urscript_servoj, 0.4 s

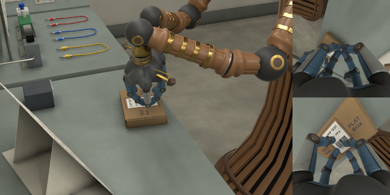R joints 12 33 -55 95 22 -109 -123, 652 21 95, 12 -3 -99, -98 16 -12, 54, tips 0 -37 179, 20 0 179, 0 37 179, -20 0 179. L joints 33 41 -45 85 49 -116 -80, 708 226 159, -14 -26 -95, 22 93 -29, 8, tips 0 14 179, 14 0 179, 0 -14 179, -13 0 179. Torso joints 462. Base. Camera 1083 1423 847, -26 -84 -47, -95 32 -4
servoj([0.2080, 0.5736, -0.9612, 1.6502, 0.3816, -1.8994, -2.1512]) # right
rq_move(184) # right
set_thumb([0.000, -0.037, 0.179]) # right
set_index([0.020, 0.000, 0.179]) # right
set_middle([0.000, 0.037, 0.179]) # right
set_ring([-0.020, 0.000, 0.179]) # right
servoj([0.5816, 0.7144, -0.7797, 1.4815, 0.8544, -2.0159, -1.3946]) # left
rq_move(244) # left
set_thumb([0.000, 0.014, 0.179]) # left
set_index([0.014, 0.000, 0.179]) # left
set_middle([0.000, -0.014, 0.179]) # left
set_ring([-0.013, 0.000, 0.179]) # left
set_torso([0.462])
set_base([0.000, 0.000, 0.0000])

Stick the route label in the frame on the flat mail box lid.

servoj([0.1681, 0.6164, -0.9075, 1.4775, 0.4874, -1.8524, -2.1967]) # right
set_ring([-0.021, 0.000, 0.179]) # right
servoj([0.7387, 0.6963, -0.8562, 1.6349, 0.9128, -1.9937, -1.3061]) # left
set_index([0.013, 0.000, 0.179]) # left
set_torso([0.463])
